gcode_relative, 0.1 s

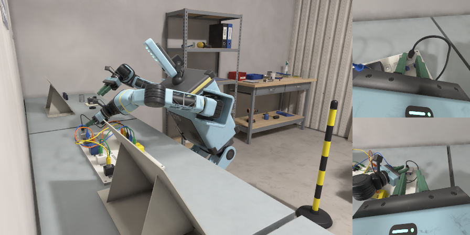R 526 -232 1101, 79 25 -56, 30 -95 0, 27. L 641 -139 945, 72 -40 -56, -49 -87 0, 24. Base. Camera 892 1227 1354, -50 -82 -27, -86 52 1

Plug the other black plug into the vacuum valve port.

T1 G91 G1 X0.8 Y-1.6 Z11.6 A-0.7 B0.9 C3.4 S26.6
T2 G91 G1 X-18.1 Y10.5 Z14.5
